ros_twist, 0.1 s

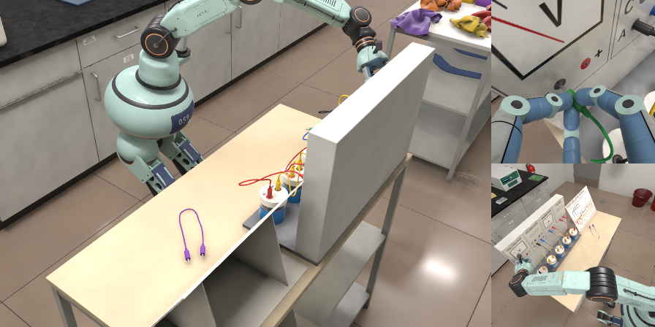R 734 60 222, 62 -54 -57, -78 -32 -54, 7, tips 0 -9 143, 12 5 144, -11 4 144. Base. Camera 994 -1332 984, -36 70 -61, 88 48 2

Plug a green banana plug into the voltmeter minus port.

twist: {linear: {x: 0.009, y: -0.002, z: 0.001}, angular: {x: 0.00, y: 0.00, z: 0.00}}
gripper: {position: 0.000}
thumb: {thumb_x: 0.000, thumb_y: 0.000, thumb_z: 0.000}
index: {index_x: 0.000, index_y: 0.000, index_z: 0.000}
middle: {middle_x: 0.000, middle_y: 0.000, middle_z: 0.000}
cmd_vel: {linear: {x: 0.000, y: 0.000}, angular: {z: 0.00}}
